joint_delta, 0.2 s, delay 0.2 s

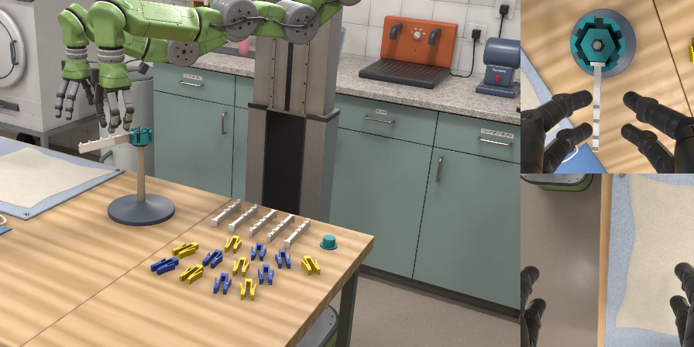R joints 46 -25 77 60 121 146 71, 346 -474 164, 0 0 -100, 100 7 0, 126, tips 18 -74 147, 18 74 147, -18 74 147, -18 -74 147. L joints -33 54 31 14 44 -125 -41, 594 -139 249, -1 1 -100, 47 89 0, 29, tips 19 22 146, 18 -22 146, -18 -23 147, -18 23 147. Torso joints 838. Base. Camera 1740 827 741, -83 -42 -38, -47 88 5

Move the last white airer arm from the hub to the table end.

R500500500499500501500500i500500500m500500500 L490513474505488521488501t500500500i500499500m500500500r500500500 B500500500
